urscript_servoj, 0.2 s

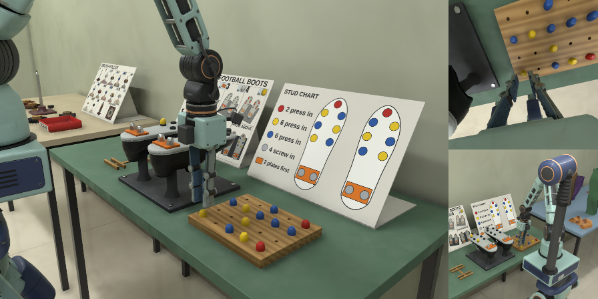R joints 36 34 18 125 -23 25 -2, 395 -133 59, 0 1 -100, 4 -100 -1, 27. Torso joints 379. Base. Camera -37 -772 404, 58 76 -30, 79 -61 0
servoj([0.6207, 0.5893, 0.3068, 2.1736, -0.3961, 0.4365, -0.0422])
rq_move(205)
set_torso([0.379])
set_base([0.000, 0.000, 0.0000])

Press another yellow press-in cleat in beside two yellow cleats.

servoj([0.6013, 0.6206, 0.2842, 2.1678, -0.4112, 0.4092, -0.0282])
